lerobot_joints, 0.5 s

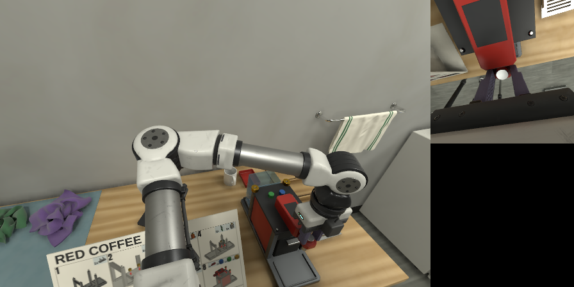R joints -9 104 85 125 75 86 64, 462 -321 202, -1 0 -100, 1 -100 0, 30. Torso joints 670. Base. Camera 256 -21 680, 80 -19 -57, -23 -97 0
{"j1.pos": -8.7, "j2.pos": 103.8, "j3.pos": 84.8, "j4.pos": 124.5, "j5.pos": 75.5, "j6.pos": 86.2, "j7.pos": 63.6, "grip.pos": 28, "t1.pos": 670.1, "forward.pos": 0.0, "left.pos": 0.0, "turn_left.pos": 0.0}

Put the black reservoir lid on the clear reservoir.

{"j1.pos": -10.3, "j2.pos": 106.8, "j3.pos": 79.4, "j4.pos": 122.6, "j5.pos": 69.9, "j6.pos": 89.4, "j7.pos": 62.3, "grip.pos": 27, "t1.pos": 670.2, "forward.pos": 0.0, "left.pos": -0.1, "turn_left.pos": 0.0}
